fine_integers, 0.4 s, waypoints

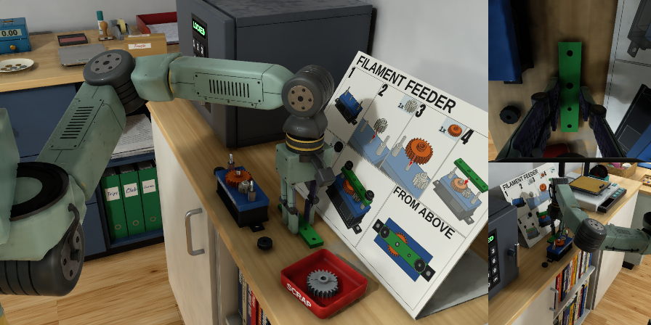R 662 77 881, 0 0 -100, 100 6 0, 25. Base. Camera 340 -564 1405, 27 82 -50, 95 -32 0
66207,7681,88080,21530,22860,5,2524,0,0,0

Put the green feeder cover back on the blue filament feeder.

65826,8266,98514,21528,22859,-4,1608,0,12,0
